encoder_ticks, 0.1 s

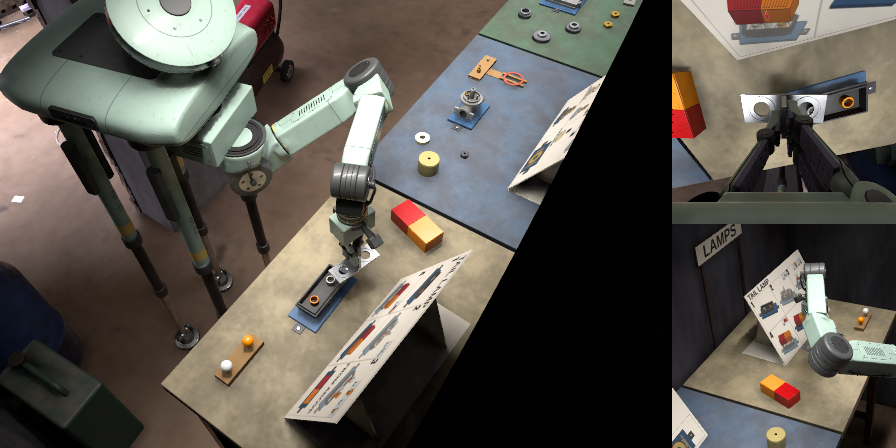R joints -46 114 67 120 58 97 -51, 562 -135 122, 0 1 -100, -50 -87 -1, 5. Torso joints 569. Base. Camera 827 -793 1180, -25 55 -80, 93 37 -4
1526,3345,2806,3408,2705,3152,1473,5,569,0,0,2048

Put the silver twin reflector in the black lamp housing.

1579,3338,2797,3426,2705,3147,1317,0,570,0,0,2048
